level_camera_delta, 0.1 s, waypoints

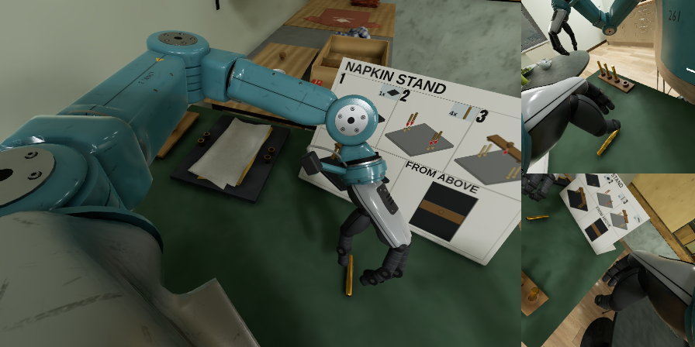R 434 313 -31, 0 100 0, 20 0 98, 30, tips 15 25 124, 21 69 126, 4 70 125. L 148 374 163, -25 92 -29, -74 0 67, 23, tips 15 -28 124, 21 -66 126, 4 -66 125. Base. Head 52 46. Camera 481, 0 72 70, 100 0 0

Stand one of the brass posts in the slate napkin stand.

R500500500500500500501t500500500m500500500 L505506505495493504505t500505500i500495500m500496500 B500500500 E495501
